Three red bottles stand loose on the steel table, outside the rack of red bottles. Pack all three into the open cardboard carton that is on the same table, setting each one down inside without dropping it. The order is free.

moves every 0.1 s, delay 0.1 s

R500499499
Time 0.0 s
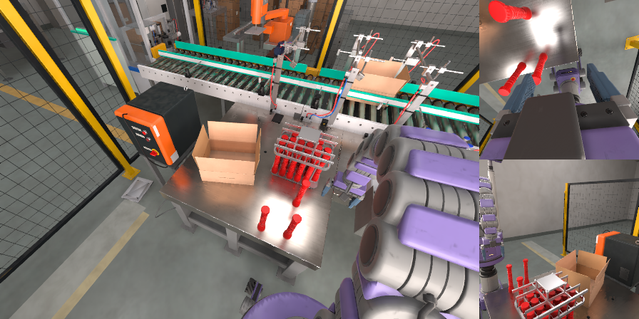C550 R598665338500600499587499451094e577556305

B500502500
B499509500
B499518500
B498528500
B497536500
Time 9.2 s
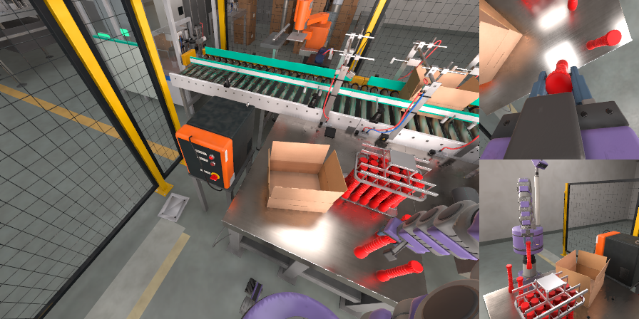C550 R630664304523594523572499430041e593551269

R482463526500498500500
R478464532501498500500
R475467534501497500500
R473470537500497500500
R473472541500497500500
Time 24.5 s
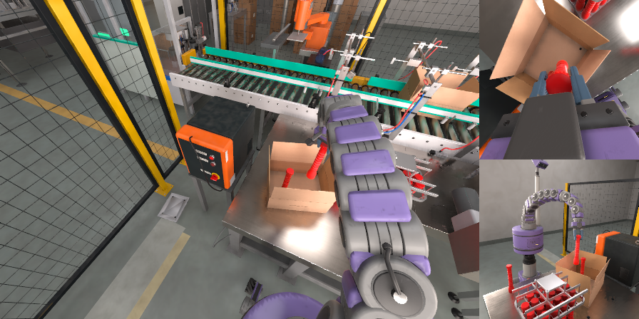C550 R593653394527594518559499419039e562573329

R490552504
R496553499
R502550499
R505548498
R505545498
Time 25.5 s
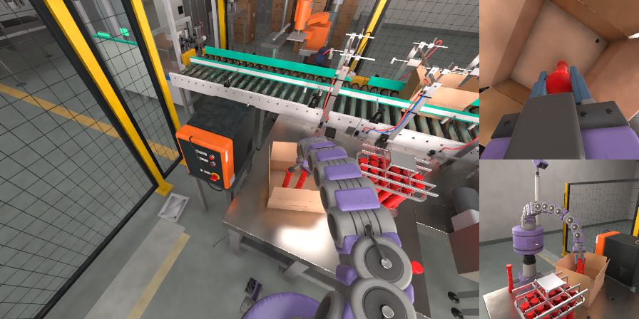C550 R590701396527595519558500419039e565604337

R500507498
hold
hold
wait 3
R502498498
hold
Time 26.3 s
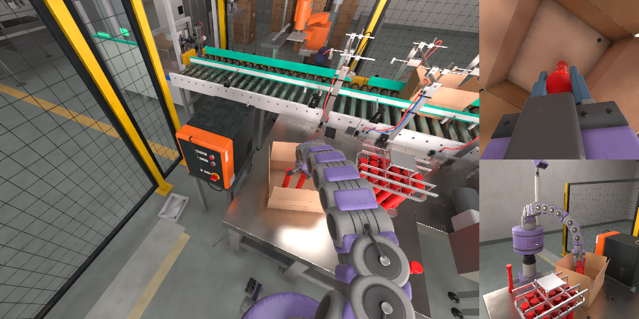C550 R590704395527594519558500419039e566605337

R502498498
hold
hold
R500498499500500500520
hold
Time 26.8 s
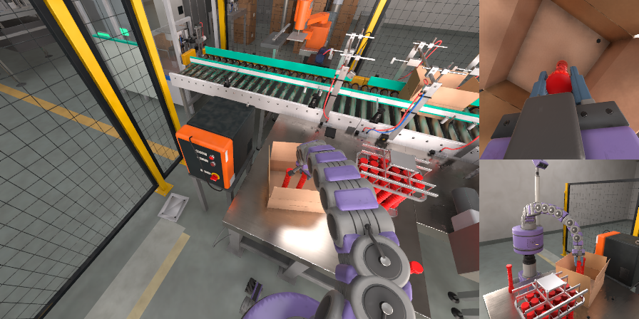C550 R591704395527595519558500419039e566605337

hold
hold
hold
hold
R500487498
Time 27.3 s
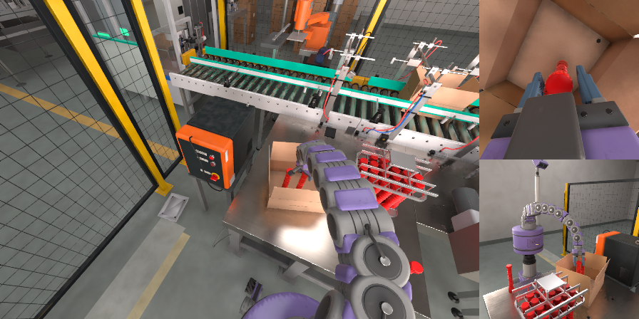C550 R591704395527595519558499419059e566605337

R500474497
R503461492
R508455486
R515457476
R522466466500500500511
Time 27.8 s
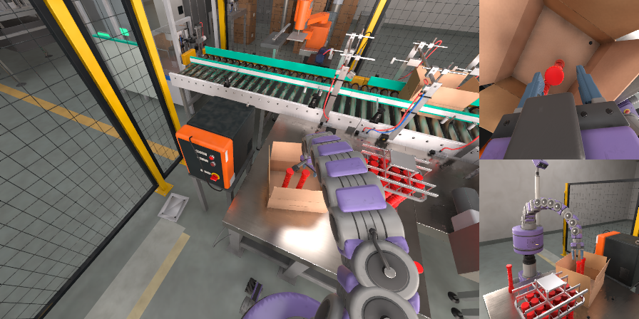C550 R594686389527594519558500419059e563587331

R527477458
R529486453
R530493453499500499500
R530498454499499499500
R530500454
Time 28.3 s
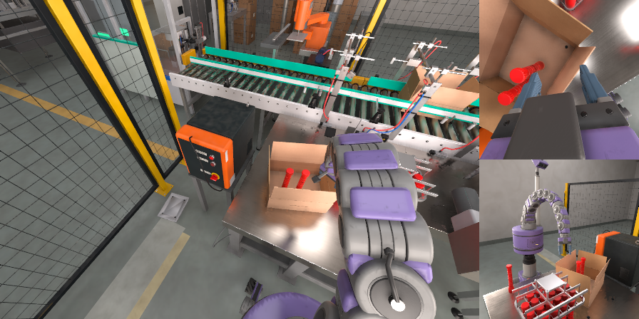C550 R609679366527594520559500420070e570573320

R531502453499500500500
R532502452
R532501450499499500500
R532501452
R531504451
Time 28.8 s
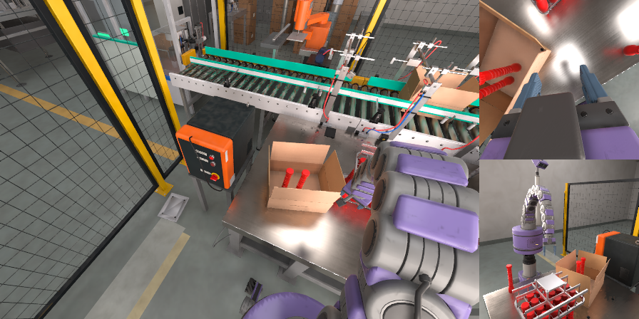C550 R625681340526594520561500421070e587569305

R531505454
R531506455
R531507455499499500500
R531507455
R532506455
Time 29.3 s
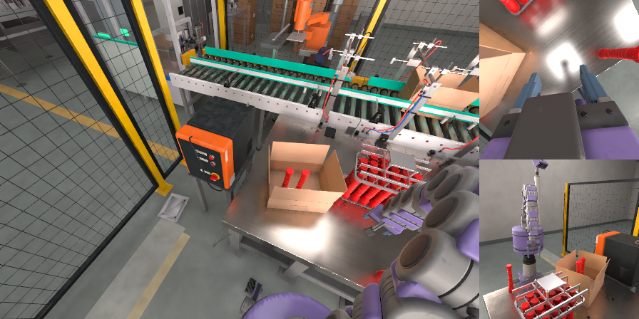C550 R642685316526595520562500421070e606570286

R532506454500500499500
R530506453
R527506453500499500500
R525506456
R524505462
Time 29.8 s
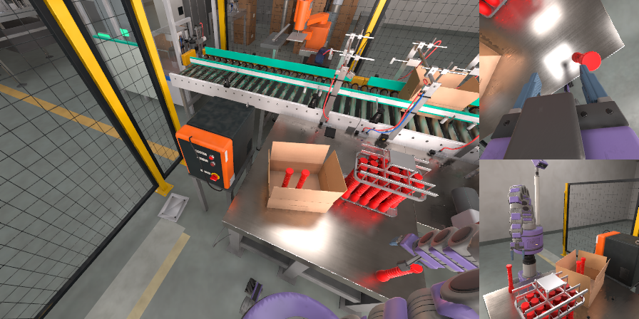C550 R658689292526594521563500422070e623574263

R518504471
R512502480
R506499490
hold
hold
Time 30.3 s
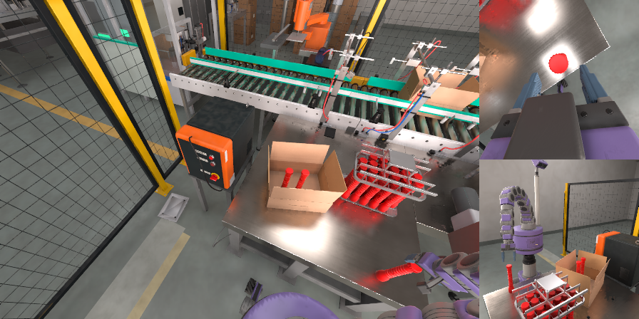C550 R664691283526594521562500422070e627576254

hold
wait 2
R498498500
R498498501
R498499501
hold
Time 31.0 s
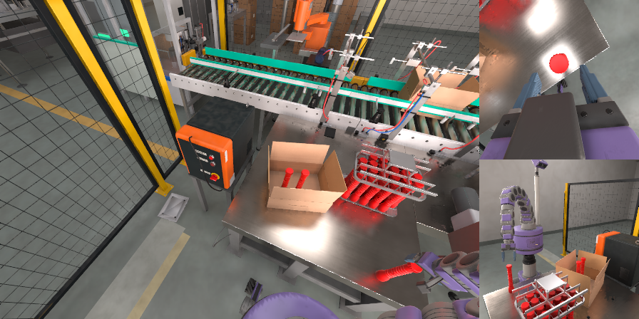C550 R664691283526594520562500422070e627576254

hold
hold
R502507501
R505517503
R507524505
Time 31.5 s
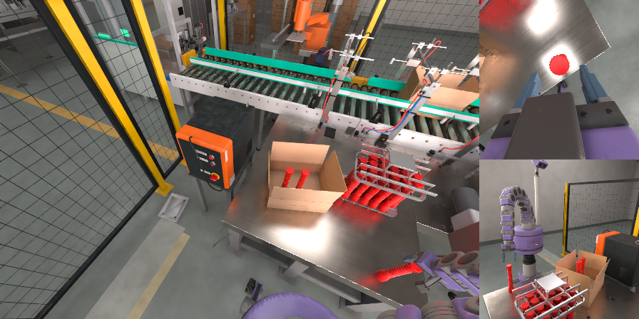C550 R666694284526594521562500422070e629579255

R506527506
R504524504
R503517502
R501508500
R500501500
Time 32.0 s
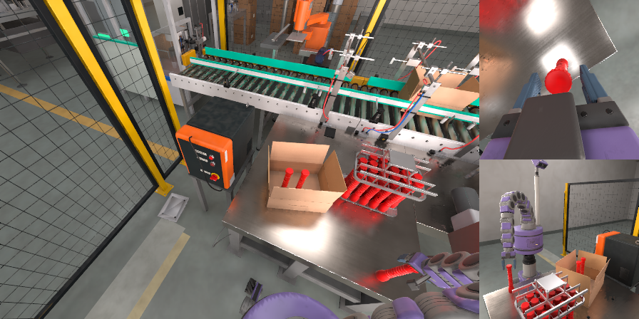C550 R669706286525595520562500422070e634590258

hold
R499498500500500499460
R499498500500500499460
R499498500500500500460
R499498500500500500460
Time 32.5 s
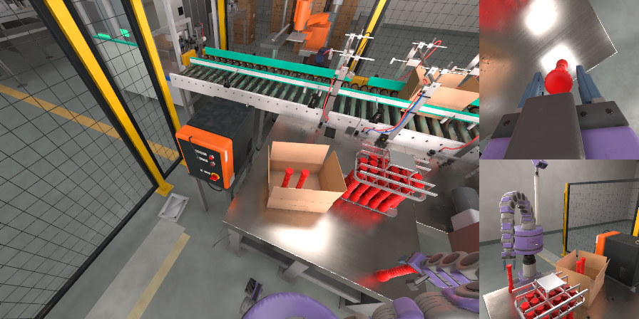C550 R669706286526594520562500422050e634590259

R499499500500500500460
R499499499500500500460
R499499499500500500490
R499499500500500500490
R499499500500500500490
hold
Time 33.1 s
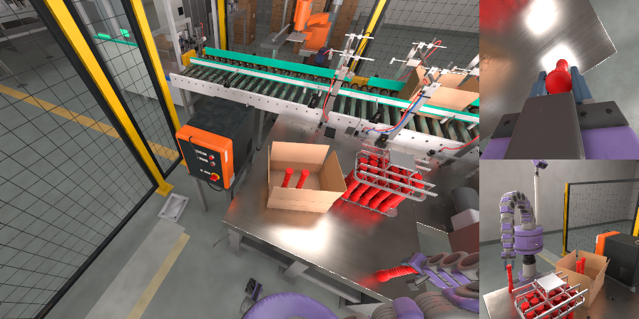C550 R669706286526594520562500422041e634590259

hold
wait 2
R499490500
R499480501
R498469500
R497462500
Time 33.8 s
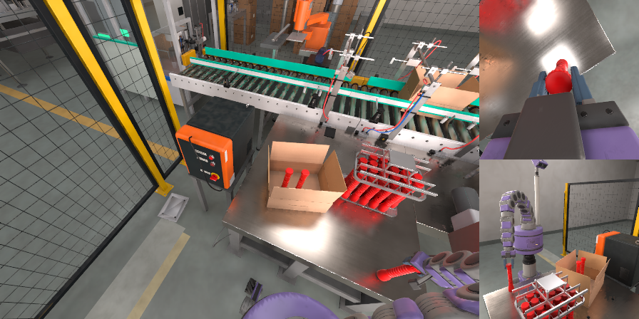C550 R669700286526594520562500422041e631583258

R497456501
R497454504
R495456509
R494458512
R492465511
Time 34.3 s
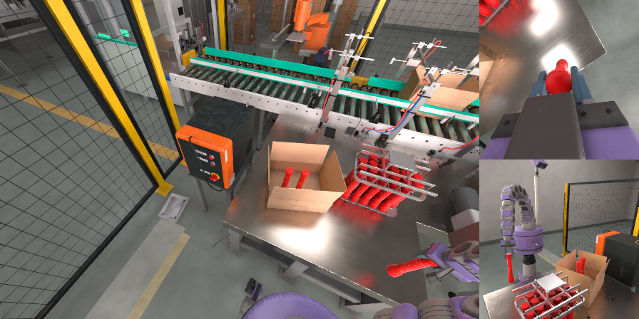C550 R667678289526594520562500422041e622566256

R493473509
R496485505
R498495502
hold
hold
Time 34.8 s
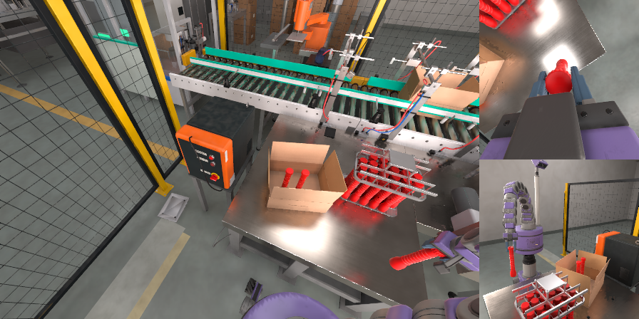C550 R666669292526594520562500422041e619561257

R497489504
R494478510
R488469519
R483465526
R479465533
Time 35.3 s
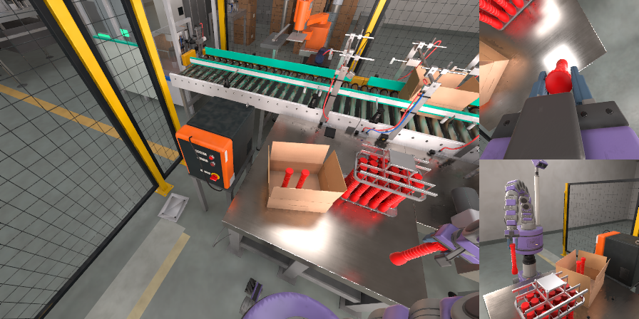C550 R662659298526594520562500422041e612553261

R477468538500500500500
R475471541
R474473542
R475475545
R474478546500500500500
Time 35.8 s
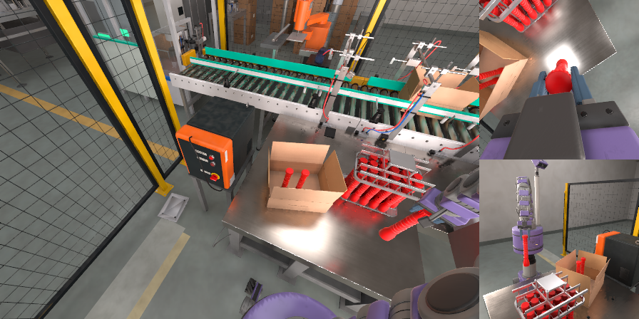C550 R650643320526594520562499422041e598545277

R473482547
R474484547501501500500
R473488547
R472491547
R472494547
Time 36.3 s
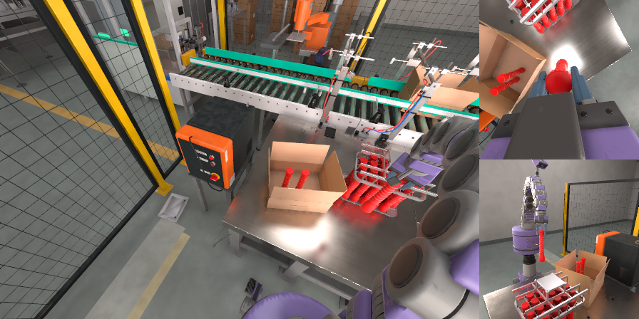C550 R636635345526595519561499421041e585545295

R473496547
R474496547
R474499546
R474501547
R474506546501501500500
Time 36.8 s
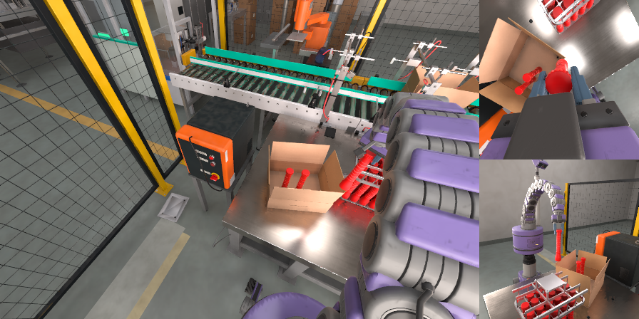C550 R622634371526595519561499421041e577552313

R476516542
R479525536
R485536528
R490548519
R496552511
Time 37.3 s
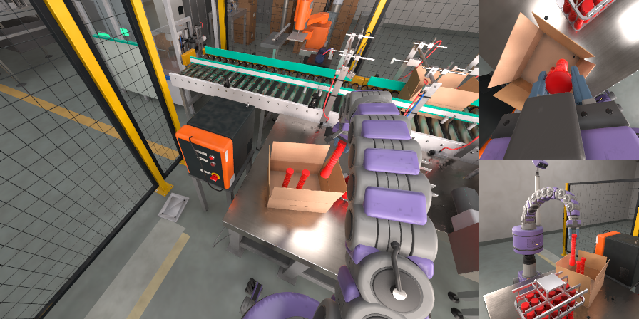C550 R610648391526595518560499420041e574569327

R500554504
R503554500
R504553498
R503553496
R502549497
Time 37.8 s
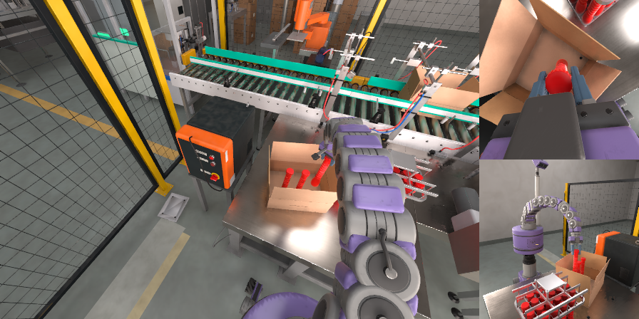C550 R609678394526595519560499420041e576588333

R502543497
R502538496
R503531496
R503524497
R502518498
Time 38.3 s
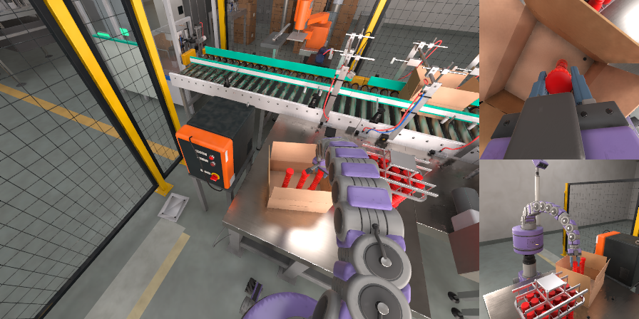C550 R609700394526595519560499420041e578603336

R501513497
R501505497
hold
hold
R501500499500500500518
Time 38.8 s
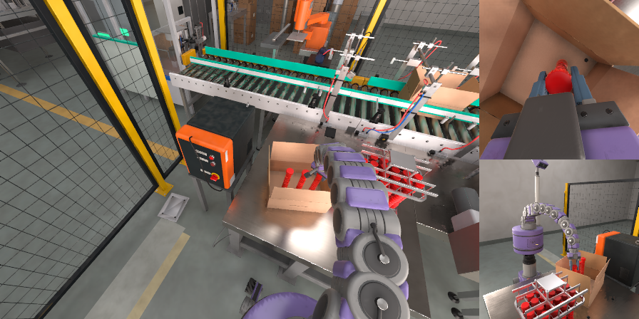C550 R609704394526594520560500420041e578605337

hold
hold
hold
R500496498
R500487499
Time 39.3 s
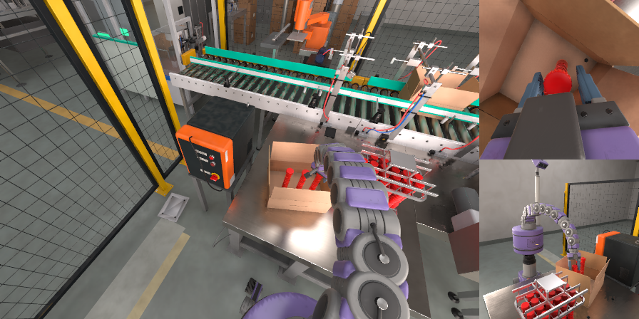C550 R609705393526594520560500420059e578606336

R500476500
R500463500
R500455499
R504449495
R508449489500500500535
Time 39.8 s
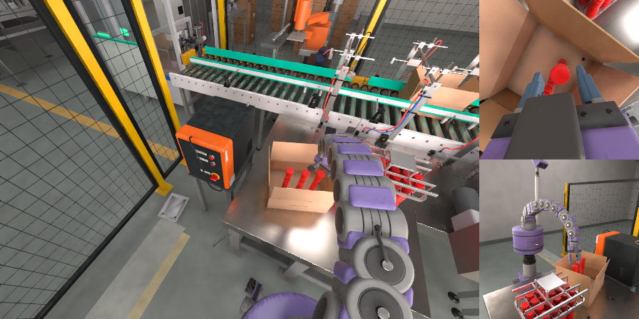C550 R610685393527594520561500420059e576590333

R513456479
R517463469
R523471462
R528478458
R528485460
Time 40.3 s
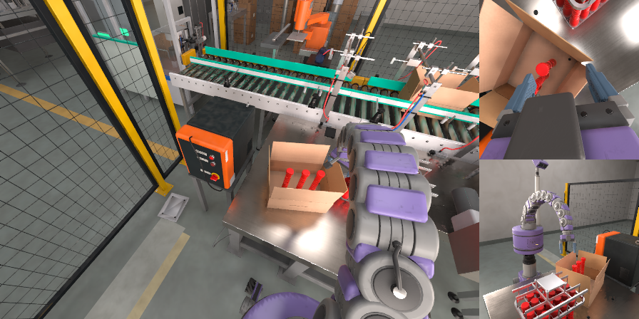C550 R620667377527594521561501421094e580571321

R524491462
R519493473
R514495481
R508497490
hold
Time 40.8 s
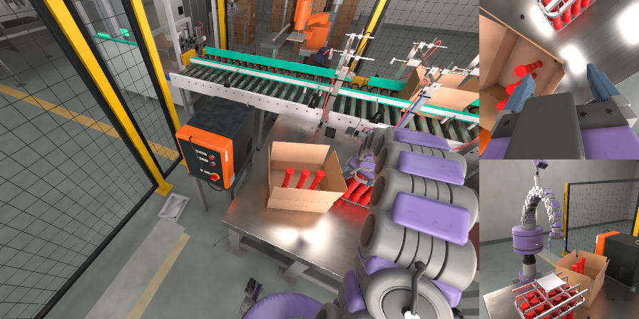C550 R629664365526594520561500420094e586565313

hold
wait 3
R500499498
R501499498
R501499498
hold
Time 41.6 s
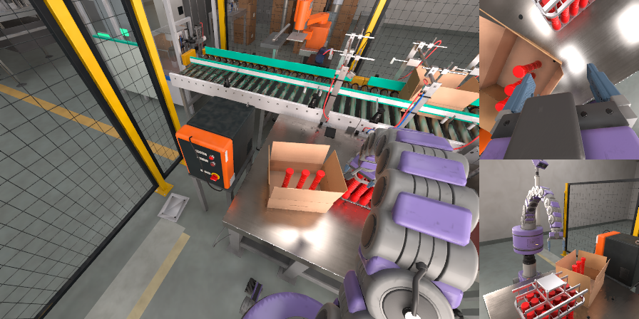C550 R629664364527594520560500420094e586565313

hold
hold
hold
hold
hold
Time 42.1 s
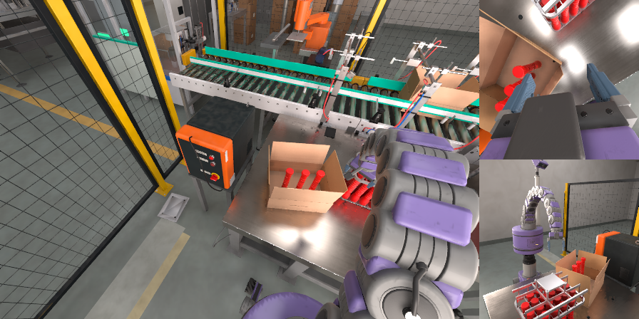C550 R629664364527594520560500420094e586565313

hold
hold
hold
hold
hold
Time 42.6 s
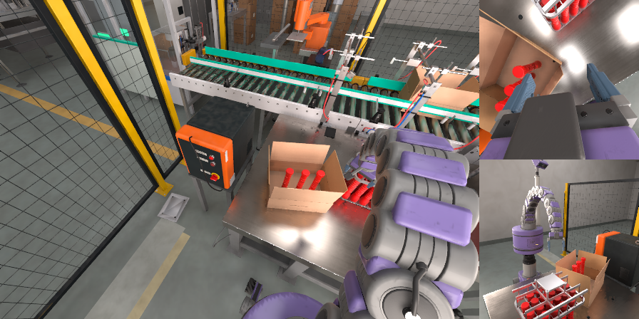C550 R629664364527594520560500420094e586565313

done
